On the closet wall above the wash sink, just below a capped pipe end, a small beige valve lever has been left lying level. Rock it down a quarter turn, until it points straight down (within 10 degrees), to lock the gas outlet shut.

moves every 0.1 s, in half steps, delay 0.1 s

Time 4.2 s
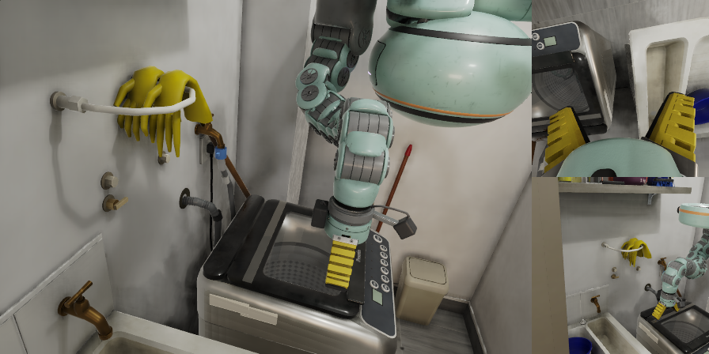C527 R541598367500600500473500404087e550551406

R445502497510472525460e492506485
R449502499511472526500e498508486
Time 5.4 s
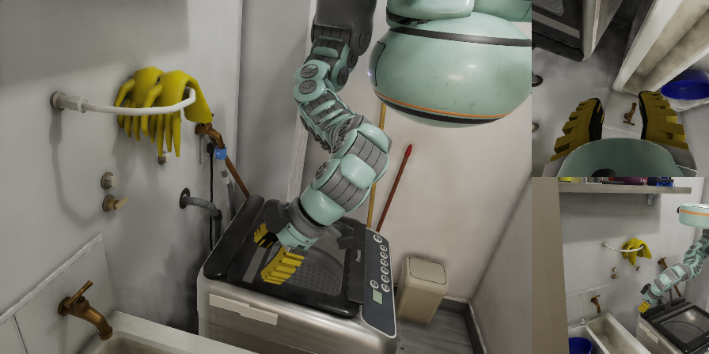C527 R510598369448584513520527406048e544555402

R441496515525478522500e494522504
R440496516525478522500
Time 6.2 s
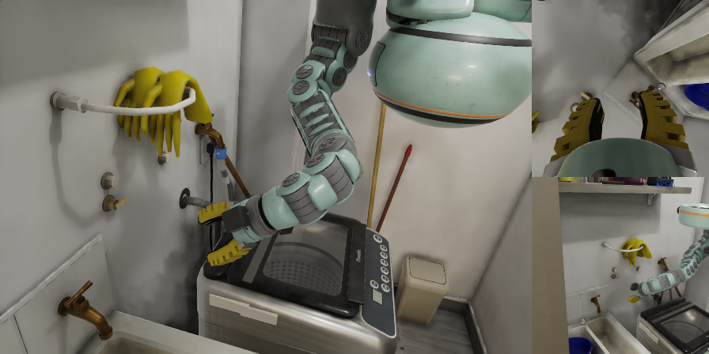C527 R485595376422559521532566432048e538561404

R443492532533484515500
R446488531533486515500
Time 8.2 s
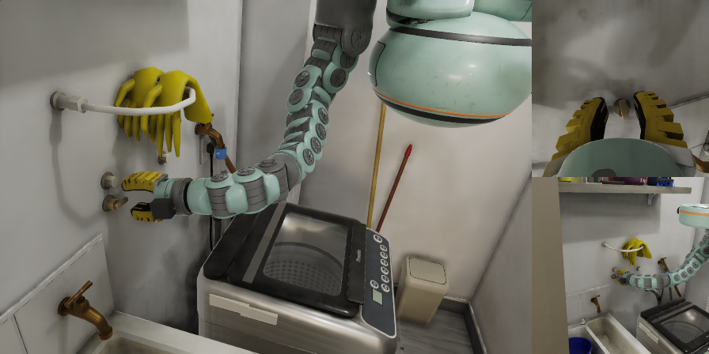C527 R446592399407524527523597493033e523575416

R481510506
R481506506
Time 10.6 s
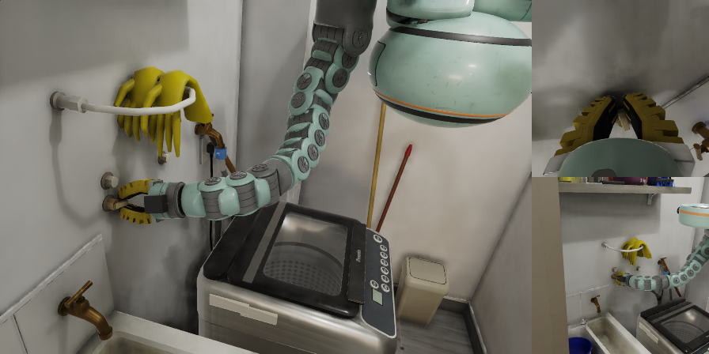C527 R442596400404521518512589456009e522580420

R498512495461500511500
R499512493460500509500
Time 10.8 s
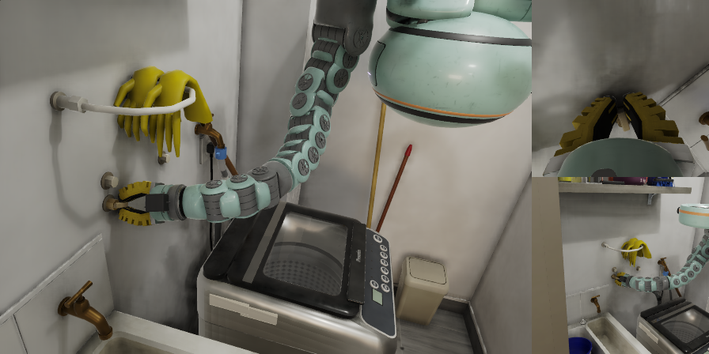C527 R442597400403519515508583444009e522582421

R499510493460498509500
R497510492461498511500
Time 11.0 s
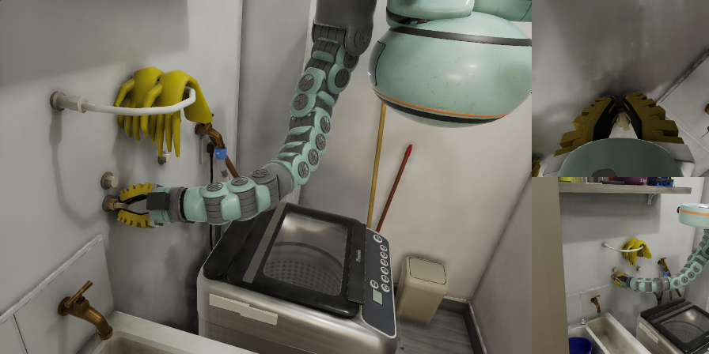C527 R442598399402518512505574433009e522583422

R498508490461500511500
R498508490461500511500
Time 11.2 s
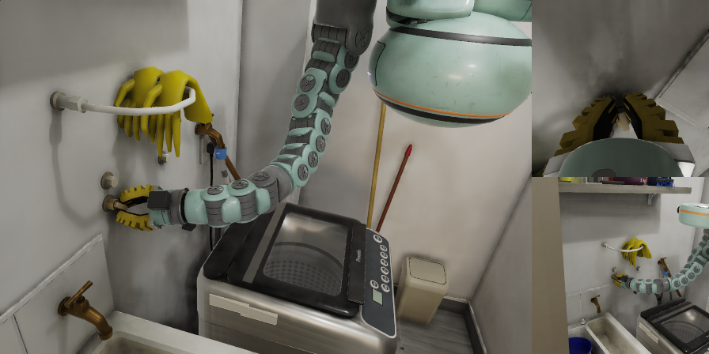C527 R442598399402515509503564424009e522585423

R497508489459500510500
R497506487461498511500
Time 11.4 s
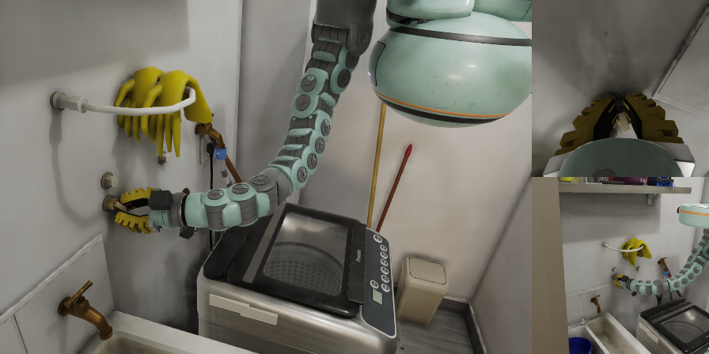C527 R442599398401512508500553415009e522586423

R497506487461498511500
R497506487461498511500
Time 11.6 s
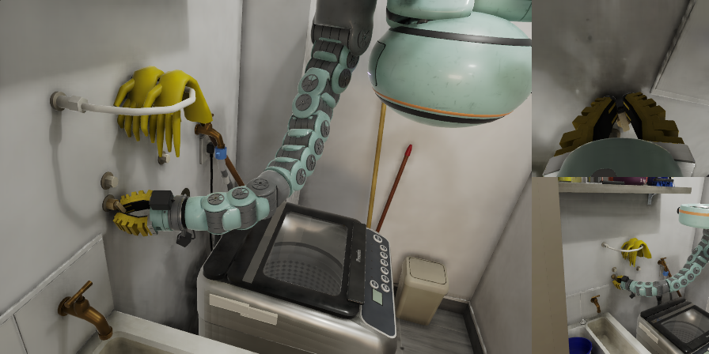C527 R441600397401509506498540409009e521587423

R497504487459500510500
R496504487461500511500
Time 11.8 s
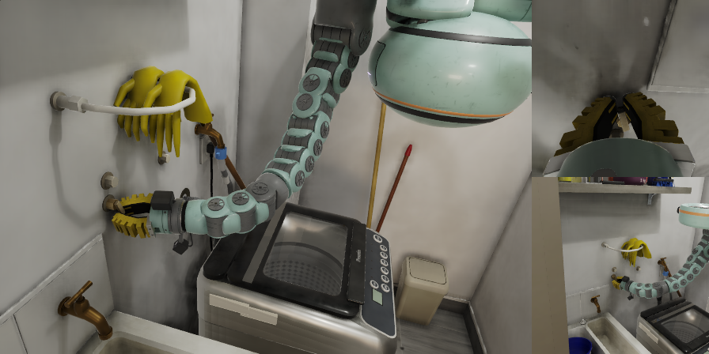C527 R441600396400506505497527404009e520587423

R496504487461498511500
R497502485461498511500
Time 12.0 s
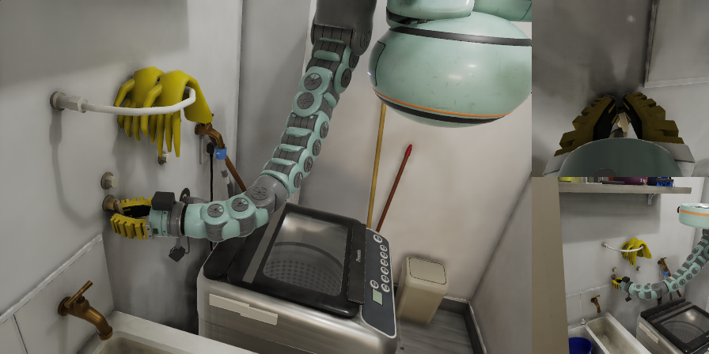C527 R441600395400502504496513401009e519587422

R497502487469498509500
R499500493483500503500
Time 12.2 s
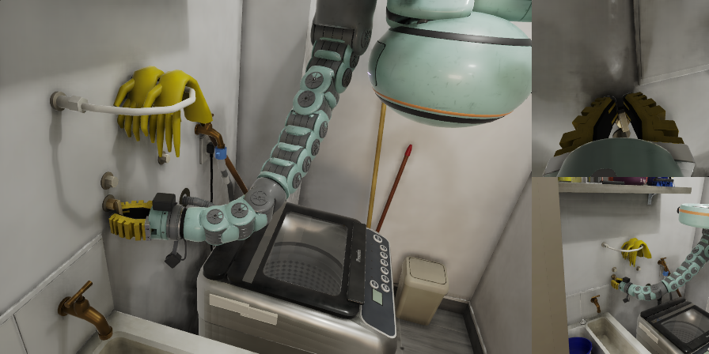C527 R440601394400499504496499400009e518586421

R500500496
hold
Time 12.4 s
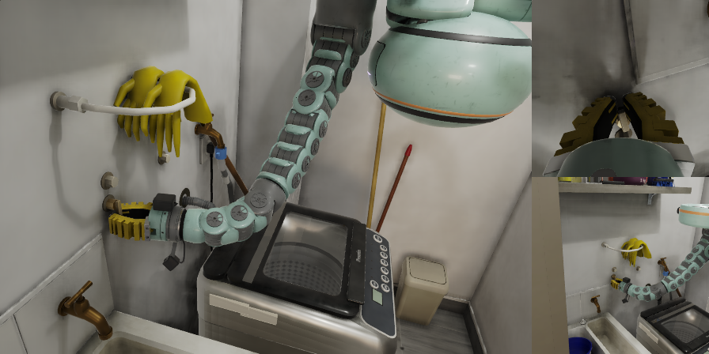C527 R440601394400498504496495400009e518586420

hold
R500500496500498500515
hold
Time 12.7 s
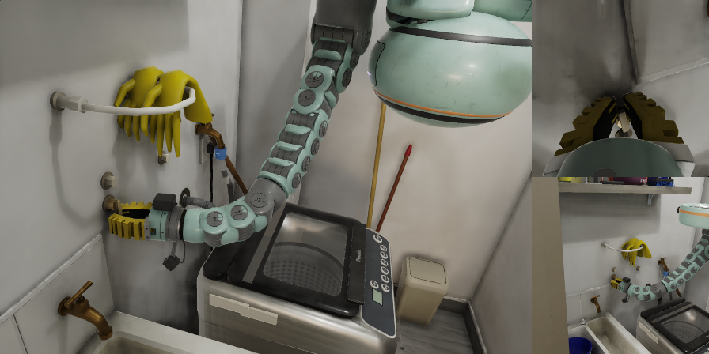C527 R440601394400499504496495400009e518586420

hold
hold
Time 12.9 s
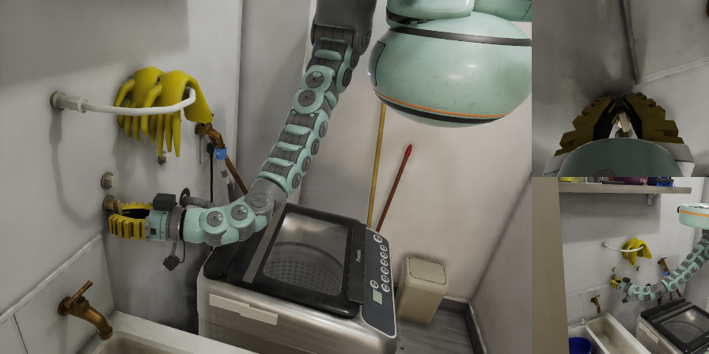C527 R440601394400498504497494400009e518586420

hold
hold
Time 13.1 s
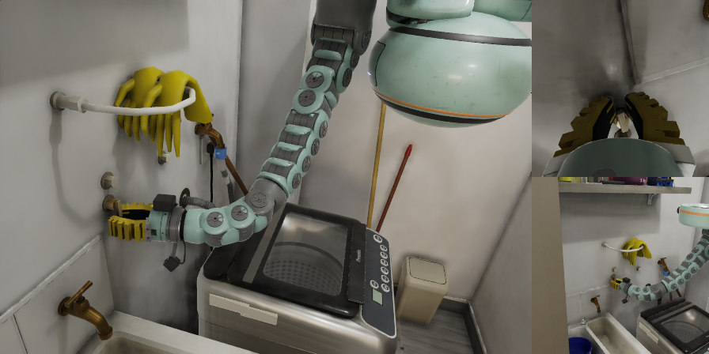C527 R440601393400499503497494400020e518586420

R506500501500500500515
R518500500
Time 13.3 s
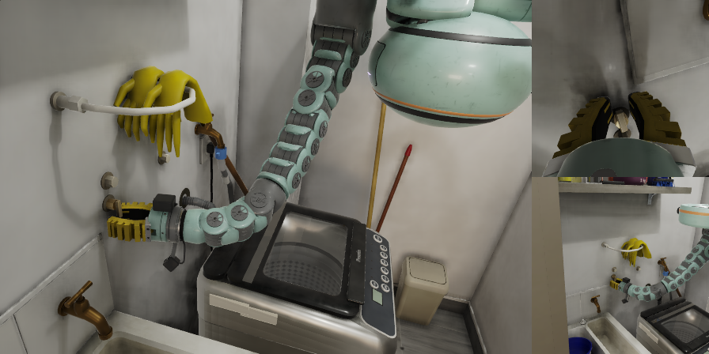C527 R440601393400499503497494400024e518586420

R541502499
R566502498
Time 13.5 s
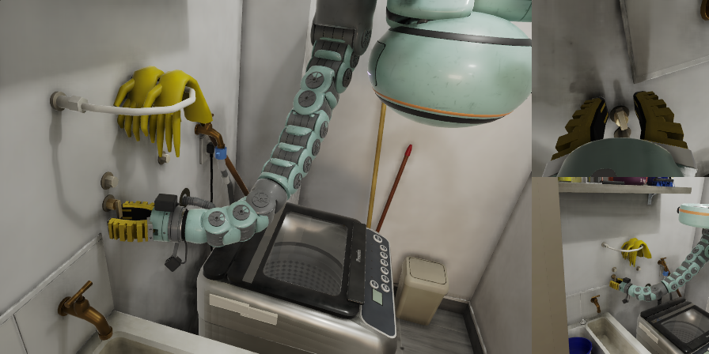C527 R442601393400499503497494400041e519587421

R589504498
R598504498
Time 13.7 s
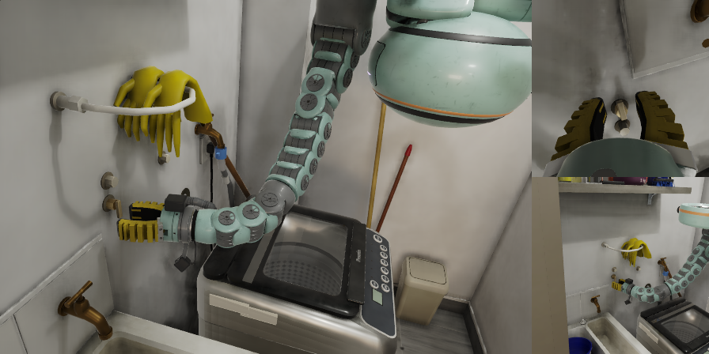C527 R448601393400499503497494400041e524589422

R578504497502502501500
R540502500
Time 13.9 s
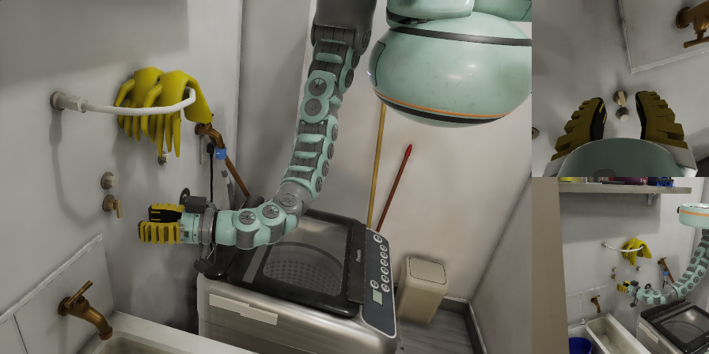C527 R458601393400499503497494400041e533591424

R510500498
hold
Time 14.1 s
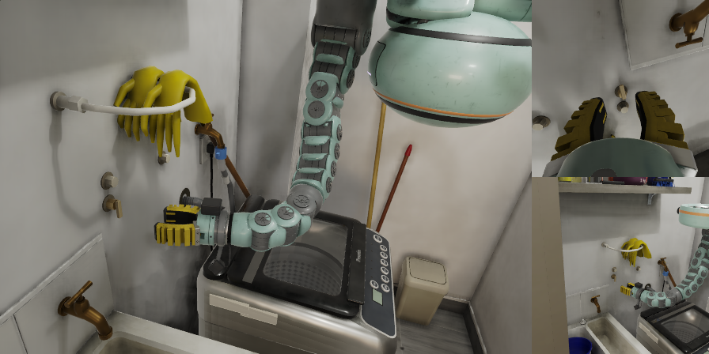C527 R463601393400499504496495400041e536592425

hold
R500500500
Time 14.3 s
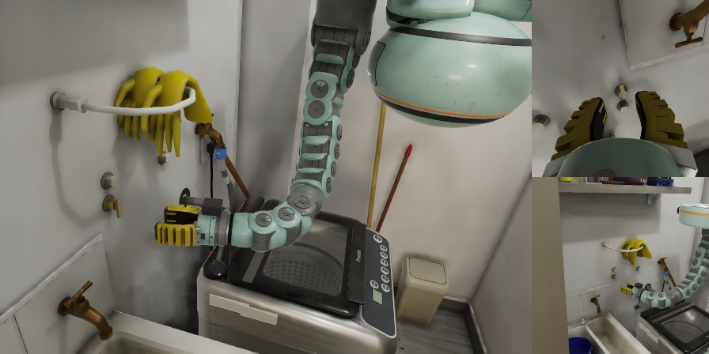C527 R463601393400499504496495400041e536592425

hold
hold
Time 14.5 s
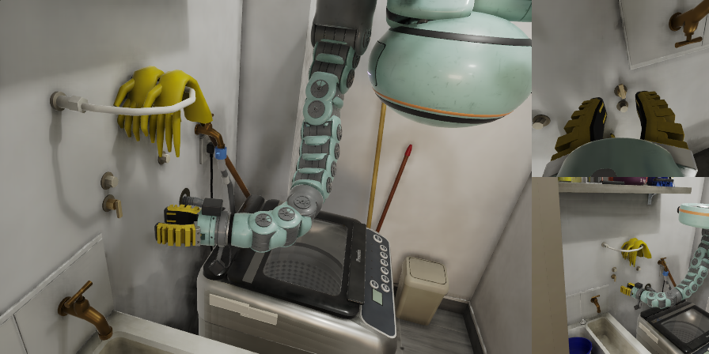C527 R463601393400499504496495400041e536592425

hold
hold
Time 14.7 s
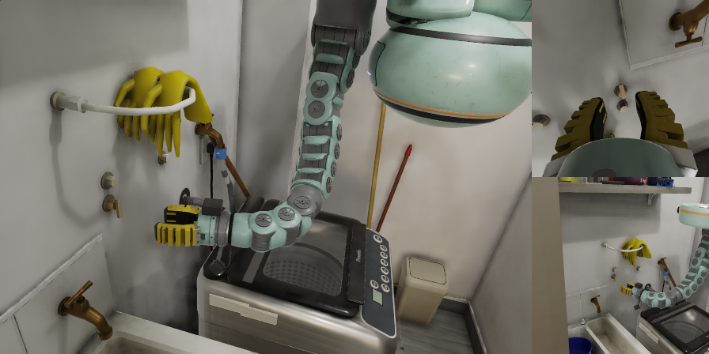C527 R463601393400499504496495400041e536592425

hold
hold
